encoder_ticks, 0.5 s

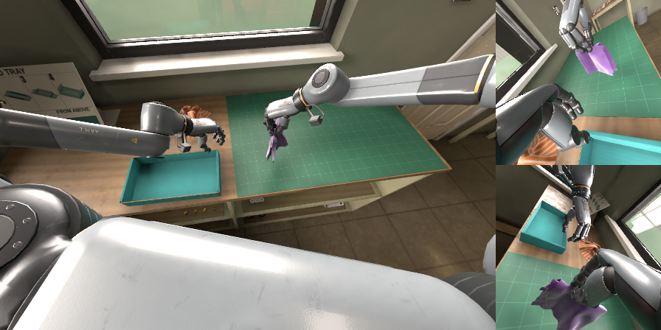R joints 100 56 -117 97 -29 28 114, 516 -9 972, 0 1 -100, 15 99 1, 0, tips 17 34 125, 24 50 125, 6 51 126, -13 48 121. L joints 84 97 -120 137 29 -19 58, 455 198 928, 2 -5 -100, -80 60 -5, 32, tips 17 -22 124, 26 -71 125, 6 -71 125, -15 -71 121. Torso joints 678. Base. Head 10 60. Camera 116 12 1416, 49 9 -87, 17 -98 0
3188,2688,712,3155,1715,2371,3349,0,17,34,125,24,50,125,6,51,126,-13,48,121,3007,3154,678,3610,2378,1837,2712,32,17,-22,124,26,-71,125,6,-71,125,-15,-71,121,678,0,0,2048,2162,2731

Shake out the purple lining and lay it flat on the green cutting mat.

3207,2709,704,3148,1739,2373,3397,0,19,54,118,23,42,121,6,43,122,-13,47,121,3034,3135,692,3585,2493,1875,2752,32,17,-22,124,26,-71,125,6,-71,125,-15,-71,121,678,0,0,2048,2160,2730
